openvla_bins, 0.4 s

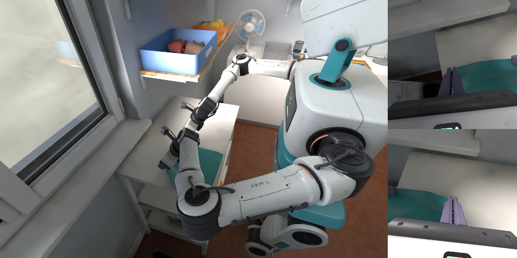R -70 39 970, -49 52 70, 34 -63 70, 3. L -141 158 842, -47 48 74, 42 -61 67, 4. Base. Camera 1545, -2 -75 -66

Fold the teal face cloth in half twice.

151 120 110 132 118 139 5 152 121 110 135 119 139 0 128 128 128
